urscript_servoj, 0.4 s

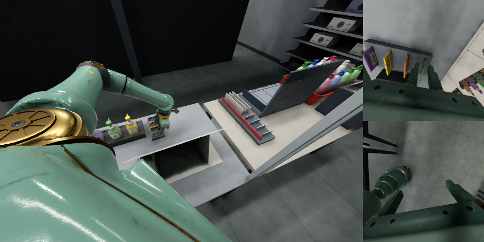R joints 109 13 67 106 23 131 8, 200 -583 439, 0 0 -100, 0 -100 0, 110. L joints 82 62 -118 93 105 -80 28, 361 423 53, -23 13 -96, -49 -87 0, 22. Torso joints 402. Base. Head 39 49. Camera 106 50 636, 51 42 -75, 63 -77 0
servoj([1.9010, 0.2275, 1.1756, 1.8461, 0.4005, 2.2813, 0.1473]) # right
rq_move(0) # right
servoj([1.4387, 1.0813, -2.0572, 1.6245, 1.8387, -1.3930, 0.4887]) # left
rq_move(203) # left
set_torso([0.402])
set_base([0.000, 0.000, 0.0000])
set_head([0.6862, 0.8506])

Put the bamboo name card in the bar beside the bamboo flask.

servoj([1.9030, 0.2274, 1.1745, 1.8449, 0.3986, 2.2818, 0.1475]) # right
servoj([1.4455, 1.0682, -2.0899, 1.6132, 1.8275, -1.3538, 0.4789]) # left
set_base([0.000, 0.000, -0.0006])
set_head([0.6845, 0.8498])
